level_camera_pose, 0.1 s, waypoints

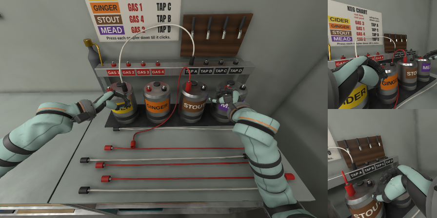R 191 295 362, -51 46 73, 77 -15 62, 34, tips 13 16 105, 17 63 106, 3 63 105. L -129 299 315, 78 61 16, -9 36 -93, 0, tips 12 -47 96, 17 -39 98, 4 -39 95. Base. Head 0 32. Camera 532, -1 71 70, 100 1 0
R548574340449546573577485562034t500500500i500500500m500500500 L468575329578561516491536407000t500500500i500500500m500500500 B500500500 E500500

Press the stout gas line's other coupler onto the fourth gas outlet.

R550574339450550571575483564034t500498500 L467577327576564509481536409032t501531508i501477508m499477510 E500501
